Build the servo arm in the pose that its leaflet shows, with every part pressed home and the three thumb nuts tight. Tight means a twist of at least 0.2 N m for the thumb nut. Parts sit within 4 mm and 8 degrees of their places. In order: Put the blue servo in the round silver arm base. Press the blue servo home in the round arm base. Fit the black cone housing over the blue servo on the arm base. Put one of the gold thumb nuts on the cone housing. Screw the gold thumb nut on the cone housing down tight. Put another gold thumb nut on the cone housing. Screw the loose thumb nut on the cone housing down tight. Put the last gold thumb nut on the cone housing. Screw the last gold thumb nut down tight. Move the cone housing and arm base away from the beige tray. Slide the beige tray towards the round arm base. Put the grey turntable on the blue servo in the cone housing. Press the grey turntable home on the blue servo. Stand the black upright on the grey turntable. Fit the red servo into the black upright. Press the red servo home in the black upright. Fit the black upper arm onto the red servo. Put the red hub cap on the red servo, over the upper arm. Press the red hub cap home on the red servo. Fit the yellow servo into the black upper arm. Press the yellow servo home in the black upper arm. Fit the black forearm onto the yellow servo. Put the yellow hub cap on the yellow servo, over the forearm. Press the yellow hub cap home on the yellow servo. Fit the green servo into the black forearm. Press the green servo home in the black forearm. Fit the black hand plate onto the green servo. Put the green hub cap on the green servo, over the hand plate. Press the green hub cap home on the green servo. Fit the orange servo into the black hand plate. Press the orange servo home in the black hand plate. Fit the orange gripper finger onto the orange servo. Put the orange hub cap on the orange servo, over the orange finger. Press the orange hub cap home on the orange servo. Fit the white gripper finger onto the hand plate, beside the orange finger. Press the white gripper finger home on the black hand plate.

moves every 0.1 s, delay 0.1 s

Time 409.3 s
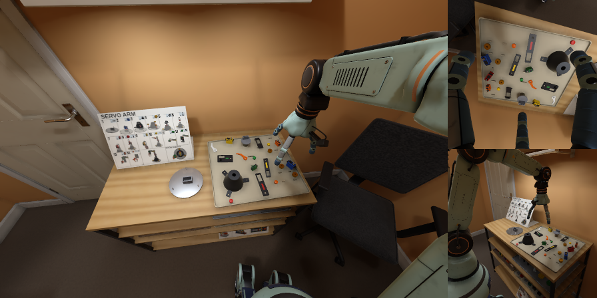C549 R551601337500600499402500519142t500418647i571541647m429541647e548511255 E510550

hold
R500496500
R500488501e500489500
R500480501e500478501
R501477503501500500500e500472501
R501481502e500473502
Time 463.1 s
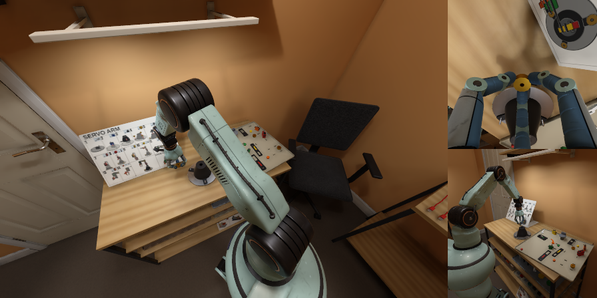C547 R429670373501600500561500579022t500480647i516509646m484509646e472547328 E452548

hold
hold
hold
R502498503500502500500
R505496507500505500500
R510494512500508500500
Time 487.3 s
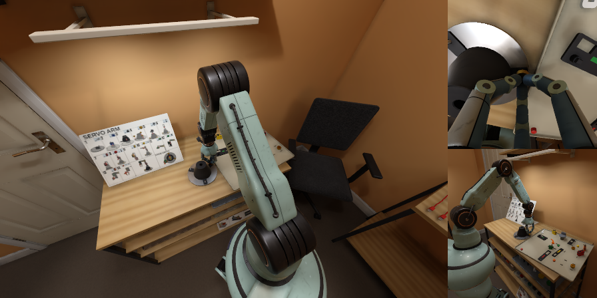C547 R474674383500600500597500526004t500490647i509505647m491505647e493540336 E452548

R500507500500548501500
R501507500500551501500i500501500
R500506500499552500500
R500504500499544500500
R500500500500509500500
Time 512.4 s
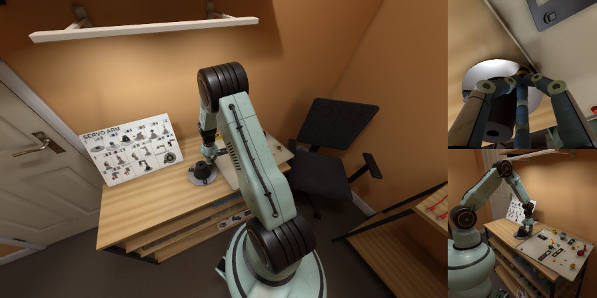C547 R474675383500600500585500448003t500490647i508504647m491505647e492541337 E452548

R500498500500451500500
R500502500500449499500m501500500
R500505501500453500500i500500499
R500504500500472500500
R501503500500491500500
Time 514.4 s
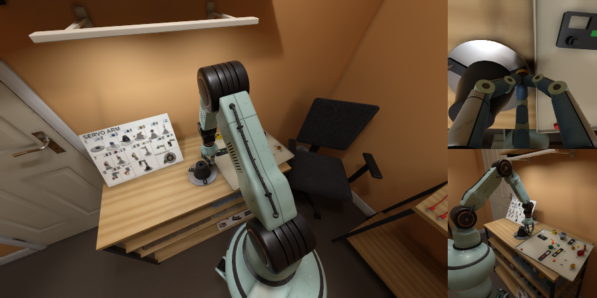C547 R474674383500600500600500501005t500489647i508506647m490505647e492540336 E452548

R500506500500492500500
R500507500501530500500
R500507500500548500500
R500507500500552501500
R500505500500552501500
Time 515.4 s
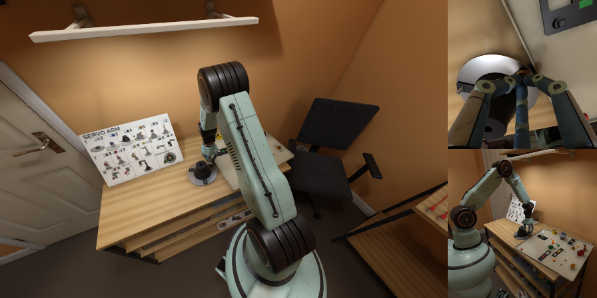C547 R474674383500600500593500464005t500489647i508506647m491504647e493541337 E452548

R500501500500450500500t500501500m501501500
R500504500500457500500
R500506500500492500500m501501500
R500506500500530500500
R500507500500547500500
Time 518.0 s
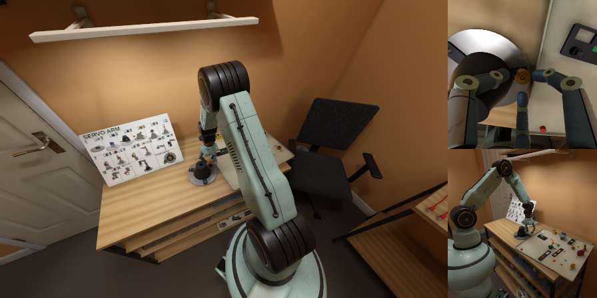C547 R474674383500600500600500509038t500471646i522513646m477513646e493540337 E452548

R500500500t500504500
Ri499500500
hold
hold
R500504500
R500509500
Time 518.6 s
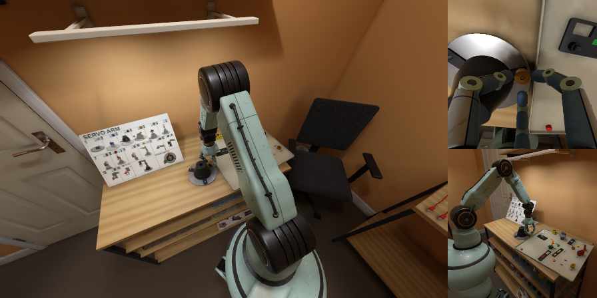C547 R474674383500600500600500503034t500475646i522513646m478512646e493540337 E452548

R499511500
R499510500
R500506500501500500500
hold
hold
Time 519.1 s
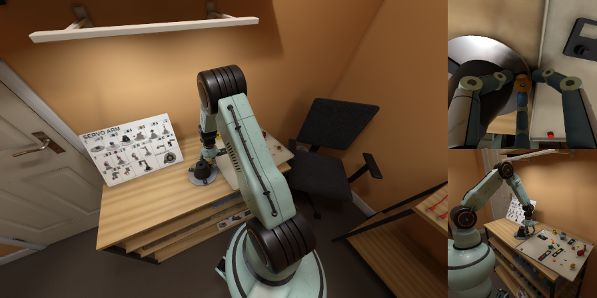C547 R474678383500600500600500503034t500475646i521513646m478512646e492543338 E452548

hold
Rt500504500i496498500m504498500
hold
Rt500504500i496497500m504498500
Rt500504500i496497500m504498500
Rt500504500i496497500m504498500
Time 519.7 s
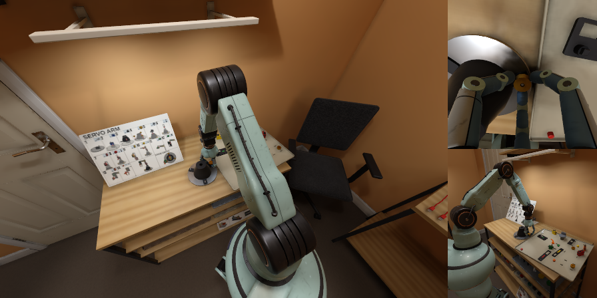C547 R474678383500600500600500503026t500479646i518511647m482511646e492543338 E452548

Rt500499500i499500500m501500500
Rt500510495i486492492m514492492
Rt500522488i473484481m527484481
Rt500529483i465480471m534480472
Rt500527483
Rm533483474
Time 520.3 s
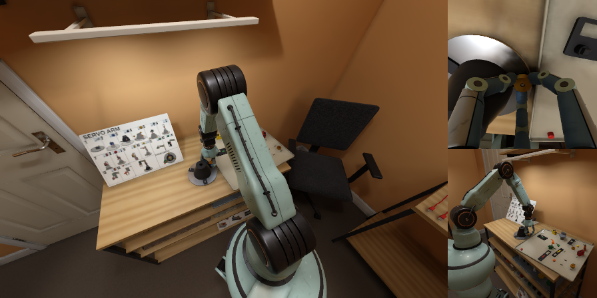C547 R474678383500600500600500503018t500483645i515509646m485508645e492543339 E452548

hold
Rt500526484
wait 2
R500499501500505500500
R500499501500510500500
R500499501500512500500
R501499501500512500500
R501499501500512500500
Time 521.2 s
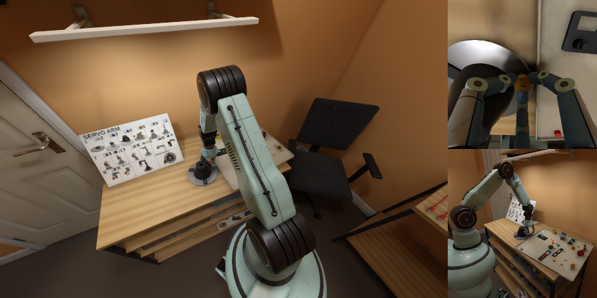C547 R474678383500600500600500492018t500483645i516509646m485509645e492543339 E452548

R500499501500512500500
R501499501500512500500
R501499501500512501500
R501499501500512501500
R501499501500512500500
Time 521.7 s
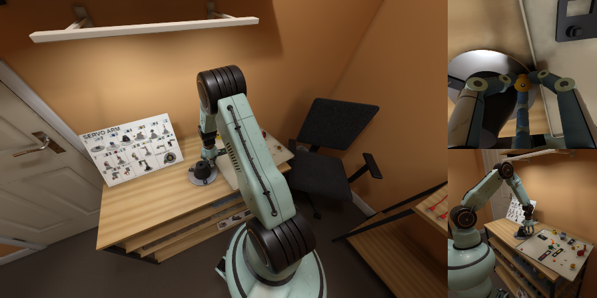C547 R474678383500600500596500471018t500483645i516508646m486509645e492543339 E452548

R501499501500512500500
R501499501500511500500
R501499501500508500500
hold
hold
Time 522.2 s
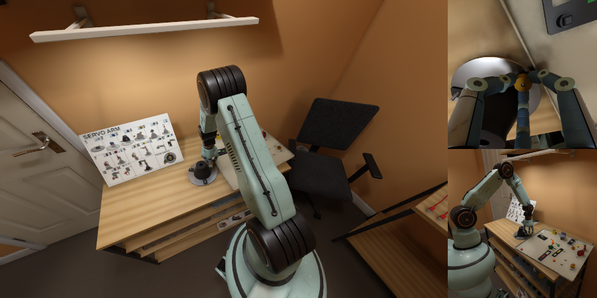C547 R474678383500600500589500454019t500483645i517507646m487510645e492543339 E452548

R500500500500500500500i463483471m530480475
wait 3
Rt500522487i468485477m526482480
Rt500510495i485493492m512492493
Rt500499500i500500501m499500500
Rt500497500i502501500m498501500
Rt500497500i502502500m497501500
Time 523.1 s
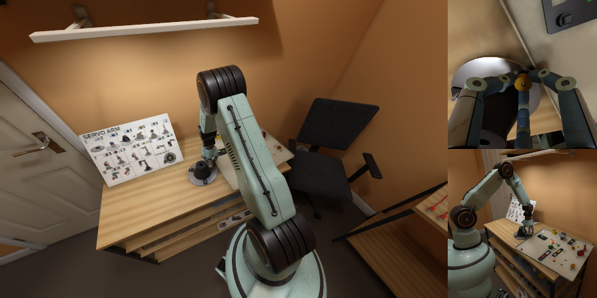C547 R474678383500600500588500453022t500481645i519508647m486511646e491543339 E452548

hold
hold
Rm499500500
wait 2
R501499501500493500500m498500500
R501499501500486500500
R501499501500483500500i501501500m498501500
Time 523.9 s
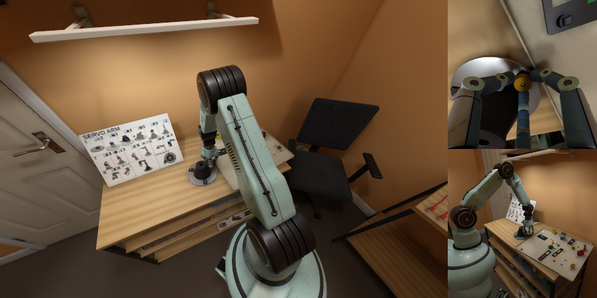C547 R474678383500600500590500457027t500479645i520510647m483512645e492543339 E452548

R500499501500483500500
R500499500500483500500t500499501
R500500500500483500500t500498501i500501500m499500501
R500500500500483500500t500498501i500501500m498500501
R501500500500485500500t500498500i500501500
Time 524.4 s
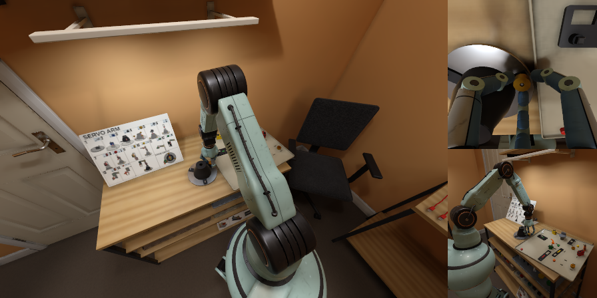C547 R474678383500600500599500488030t500478646i521511647m481513646e492543339 E452548

R501500500500491500500i500501500
Rt500499500
Rm499500500
hold
Rt500504500i496498500m504497500
Rm504497500
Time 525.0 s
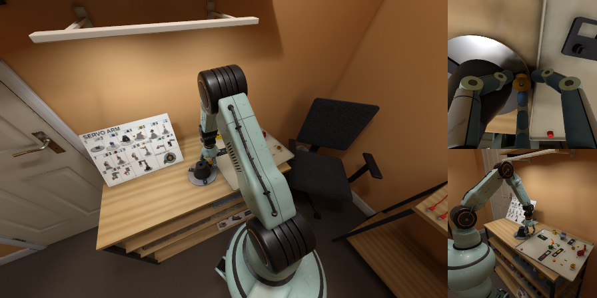C547 R475678383500600500600500503032t500476646i521512647m479513646e492543339 E452548

Rt500504500i496498500m504497500
Ri495498500m504497500
Rt500499500i495498500m504497500
Rt500501499i499499499m501499499
Rt500513494i486491491m515492491
Rt500524488i473484481m527485481
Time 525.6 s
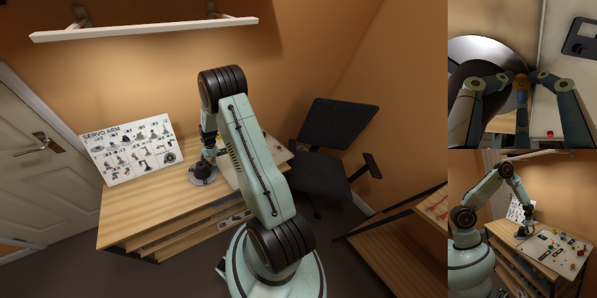C547 R475678383500600500600500503023t500479646i516509647m484509647e492543339 E452548

Rt500530482i466480471m534480471
Ri467480472m533480472
Rt500528483i468479473
Ri469479473m533480473
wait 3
R500498500
hold
hold
R500498500500504500500
R500498500500509500500
R500498500501511500500
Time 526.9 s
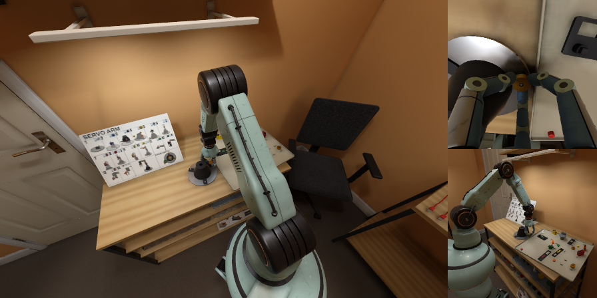C547 R475678383500600500600500500018t500482646i513509645m486509645e492543339 E452548

R500498500501511500500i469479473m531478473
R499498501500512500500
R499498501500512500500
R500498501500511500500i467482473m528477474
R500498501500511500500
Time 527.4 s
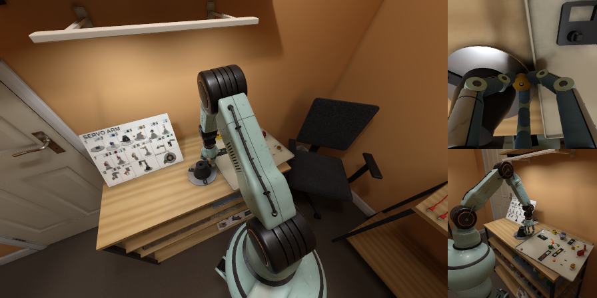C547 R474678383500600500598500478018t500481646i516506646m489511645e492543338 E452548

R500498501500512500500i465484472m526475475
R500498501500512500500
R500498501500509500500i464485472m525473475
R500498501500506500500
R500498501500504500500
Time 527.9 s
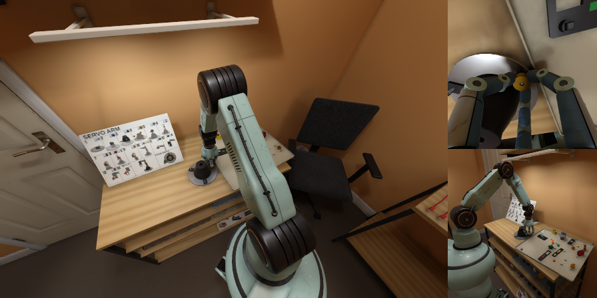C547 R474678383500600500592500460018t500481646i517505646m490511645e492543339 E452548

R500498500500504500500i463486472m524472475
R500498500500505500500
R500498500500505500500
Rt501528483m523471475
hold
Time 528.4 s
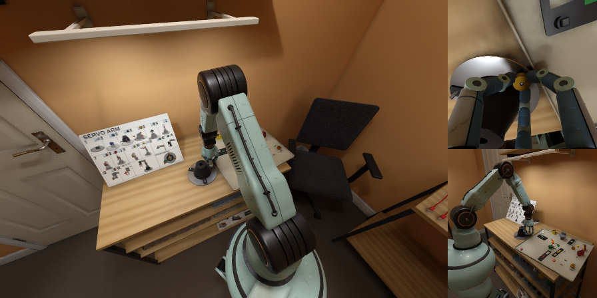C547 R474678383500600500589500454018t500481646i517506646m490511645e492543338 E452548

hold
Rt500515493i479492489m514484489
Rt500501500i500499500m501500500
Rt500498500i502501500m498501500
Rt500496500i502502500m496501500
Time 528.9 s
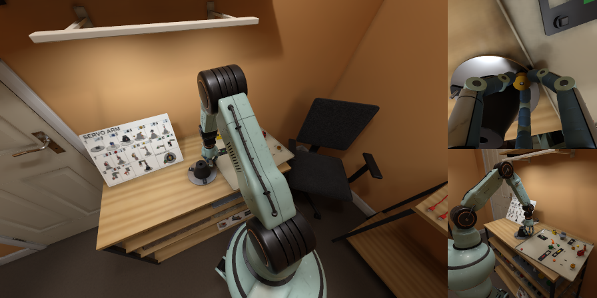C547 R474678383500600500588500453022t500480646i519506647m489512646e492543338 E452548

hold
Ri501501499
Rt500501500i502501500m498501500
Rt500501500i501503500m496500500
Rt500499500m495500500
Ri500503500m495499501
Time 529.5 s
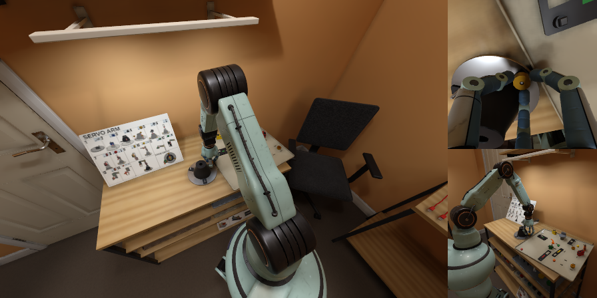C547 R474678383500600500588500453028t500478646i521509646m483513646e492543338 E452548

hold
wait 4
R500501501
hold
R500500500
hold
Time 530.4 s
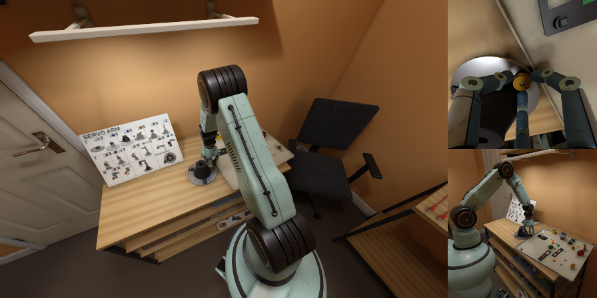C547 R474678383500600500588500453032t500476646i521512646m479512646e492543339 E452548

hold
R500500500500493500500
R500500500500486500500
R500500500500483500500
R500500501500483500500
R500500501500483500500
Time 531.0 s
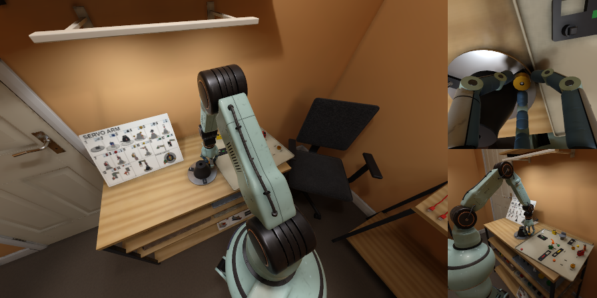C547 R474678383500600500596500471032t500476646i521512646m479512646e492543338 E452548

R500500500500483500500
R499500500500484499500
R499500500500485499500
R500501500500490500500
hold
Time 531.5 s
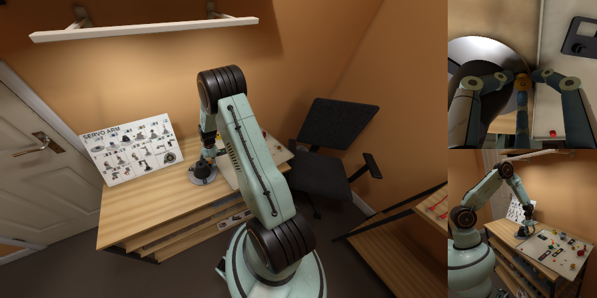C547 R474678384500600500600500501032t500476646i521512646m479512646e492543339 E452548

hold
hold
Rt500504500i496498500m504498500
hold
Rt500504500m504497500
Ri496498500m504497500
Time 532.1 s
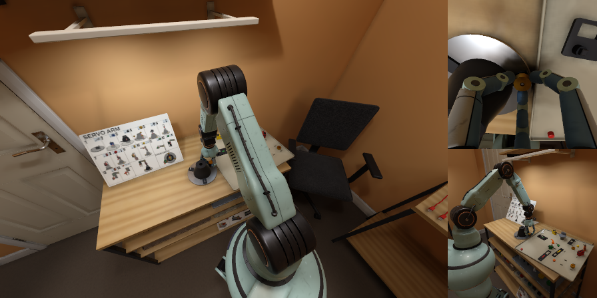C547 R474678384500600500600500502025t500479646i518510646m482510647e492543339 E452548

Rt500499500i499499500m504497500
Rt500501500m501499500
Rt500512495i485492492m515492492
Rt500522489i475486483m525486483
Rt500522489i474486483m526485482
Rt500520489m525486482
R500499500
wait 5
R500498500
hold
hold
R501498500500505500500
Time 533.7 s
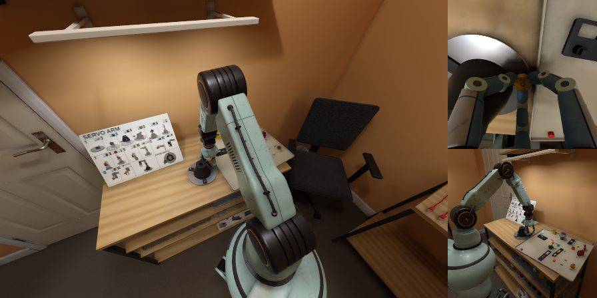C547 R474678384500600500600500502019t500482646i516509646m485508646e492543339 E452548

R501498500500510500500
R500498500500511500500
R500498500500511500500t500521489i472487482m526483481
R500498500500512500500t500521488i471487481m526482480
R500498500500512500500t500523487i469487479m527480478
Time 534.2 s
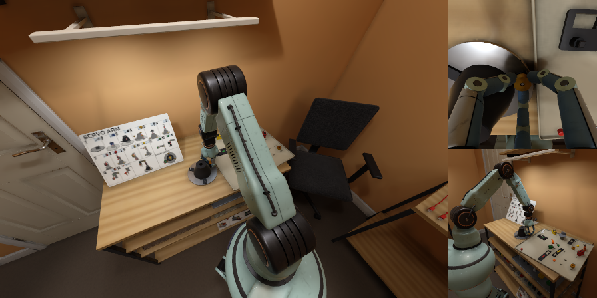C547 R474678384500600500599500486019t500482646i517507646m487510646e492543339 E452548

R500498500500511500500t500525485i465486475m529478474
R500498500501511500500t500527484i463487473m530476472
R501498500501512500500t500526484
R501498500500511500500i463489473
R501498500500509500500i462490473m529473472
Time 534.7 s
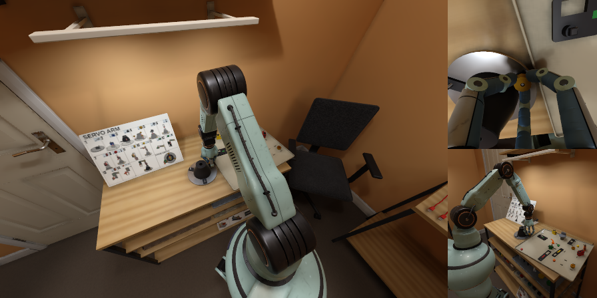C547 R474678384500600500594500465018t500483645i518504645m488512646e492543338 E452548

R500498500500506500500
R500498500500505500500i461492473m528471471
R500498500500504500500
R500498500500504500500t501525485i460493473m527470471
R500500500500500500500
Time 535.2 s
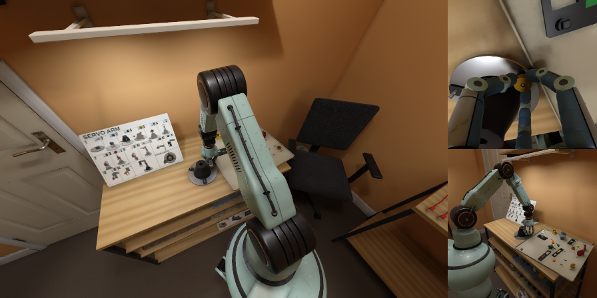C547 R474678384500600500589500455018t500483645i518504645m489513646e492543339 E452548

Rt501525485i460494473m527469471
hold
Rt501525485i460495473m526468471
hold
Rt501519489i466494479m524475477
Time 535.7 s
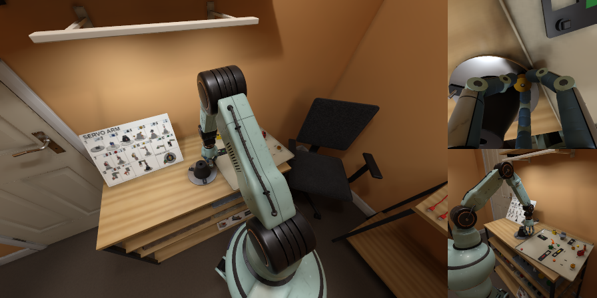C547 R474678384500600500590500456018t500483645i517504645m488512646e492543339 E452548

Rt500507497i489497495m509491495
Rt500499500i501500500m500501500
Rt500497500i502502500m498501500
Rt500496500i502502500m496501500
hold
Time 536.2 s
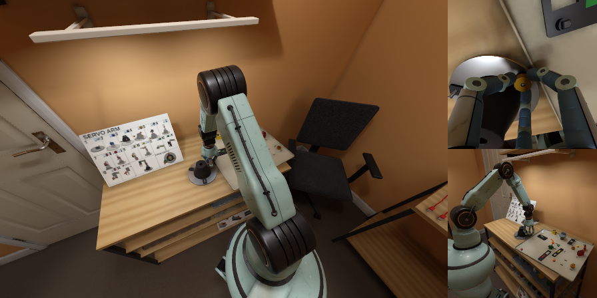C547 R474678384500600500590500456023t500481645i520505646m487514646e492543339 E452548

Rt500500499
Rt500501500i501501500m497501500
Rt500499501i500504500m496499500
Rt500497502i500505501
Rt500497501m497498501
Ri500503501
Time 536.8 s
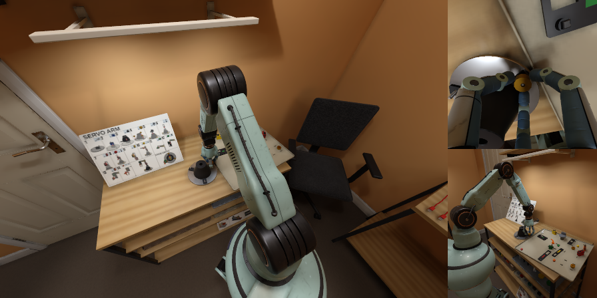C547 R474678384500600500589500455029t500478646i521509646m481514646e492543339 E452548

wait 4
R500501500
hold
hold
hold
R500498500t500499501i501501500m499500500
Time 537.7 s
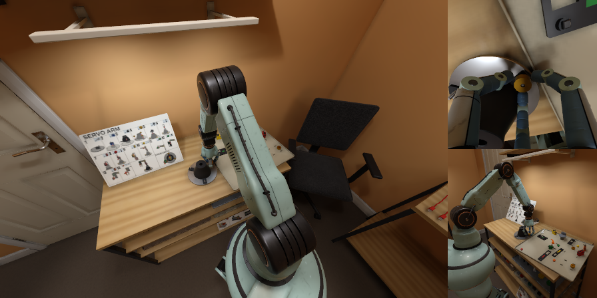C547 R474679384500600500589500455032t500476646i521512647m479513647e492543339 E452548

R500495500
R500489500t500499500
R501483500
R503475500
R506469501
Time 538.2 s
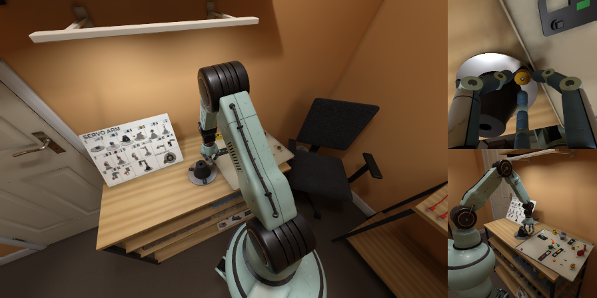C547 R475673384500600500589500455034t500475647i522513647m478513647e493540337 E452548

R515470502
R525475504
R535483507
R543489509500501500500
R548495510
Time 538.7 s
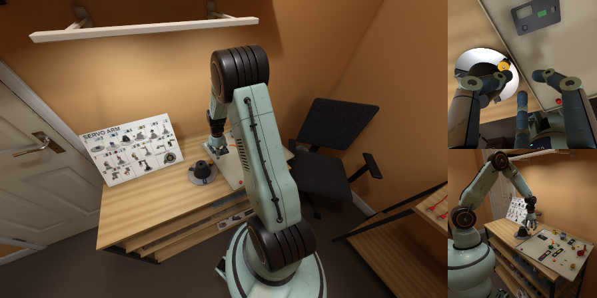C547 R487659386500600500589500455034t500475647i522513647m478513647e501531331 E452548

R548498511
R547502513500501499500
R548504514
R548505514
R547505515500501499500
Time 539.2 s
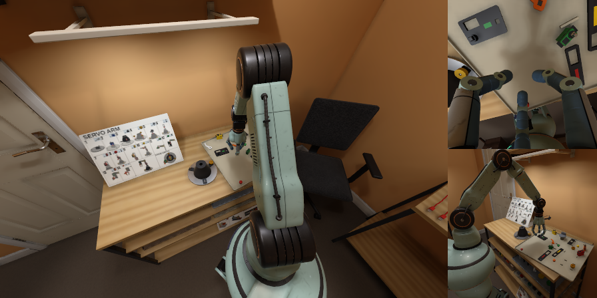C547 R514660392500600500589500454034t500475647i522513647m478513647e514531335 E452548

R547505515
R548506515
R548506515500501500500
R547506514
R547505514
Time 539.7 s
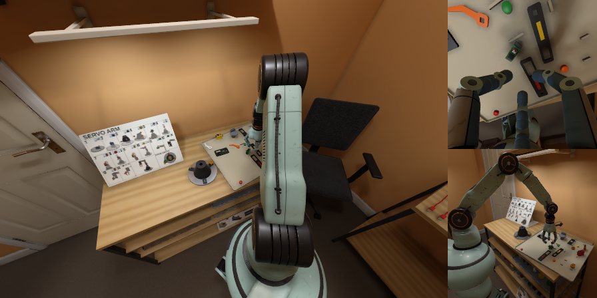C547 R540663401499600500588500452034t500475647i522513647m478513647e527537341 E452548

R547505515501501499500
R547505515
R548506514500501499500
R547506514
R546506514
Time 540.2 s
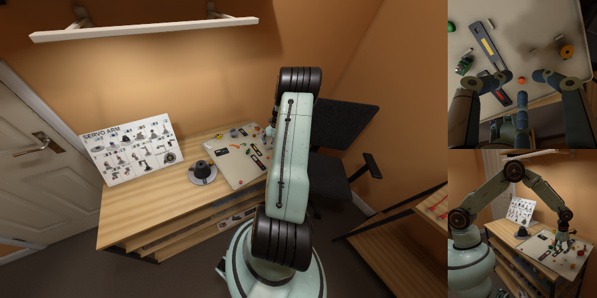C547 R566666408500600500587500451034t500475647i522513647m478513647e541545346 E452548

R542505513
R535504511501501500500
R525503508
R516502505
R507501502500500499500
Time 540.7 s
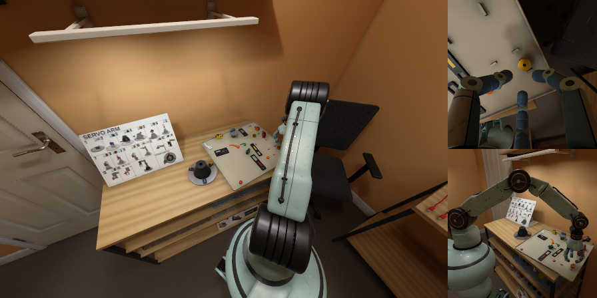C547 R585668414499600500587501450034t500475647i522513647m478513647e553556350 E452548

hold
hold
R499500500500502500500t500497500i503501500m497501500
R499501501500504500500
R499502501500508500500i502501500
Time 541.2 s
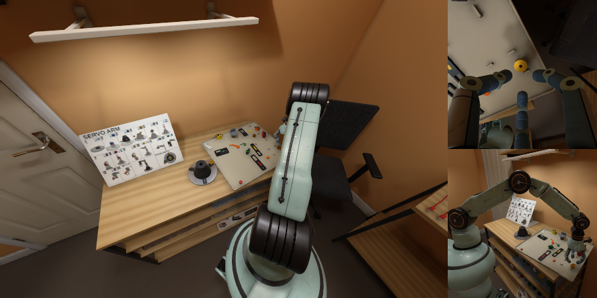C547 R586668415500600500586500449037t500473647i523513647m477513647e554557350 E452548

R500502501500511500500
R500503501500514500500
R499504501500516500500
R499505501500516500500
R499505501501517500500
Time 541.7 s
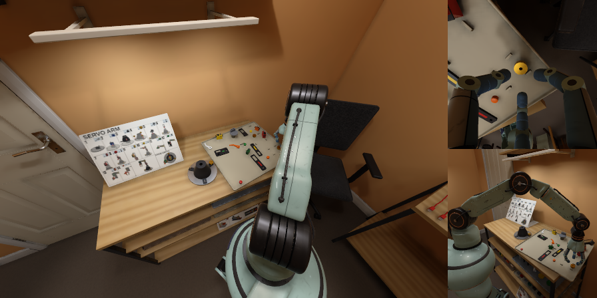C547 R586670415500600500571500429040t500472647i524514647m475514647e554558351 E452548

R499504502501518500500
R500504502500517500500
R500504501500517500500
R499504501500516500500
R499504501500516500500
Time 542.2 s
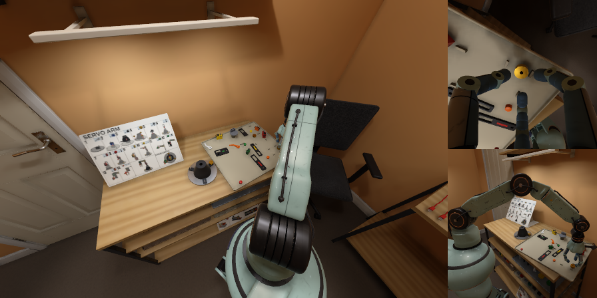C547 R585672416500600500544500410040t500472647i524514647m475514647e554560351 E452548

R500505502500516500500
R500508501500514500500
R500511500500511500500
R500513501500506500500
R500512501500503500500
